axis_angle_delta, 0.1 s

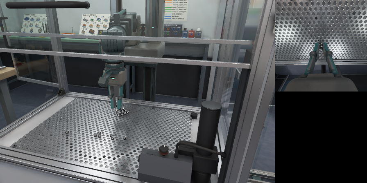R 625 157 58, 0 0 -100, 3 -100 0, 11. Camera 1221 408 382, -88 -25 -39, -27 96 0

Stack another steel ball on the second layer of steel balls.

position: -0.9 0.7 -0.4; rotation: 0.19 0.23 -0.96 1.3; gripper: 0.9
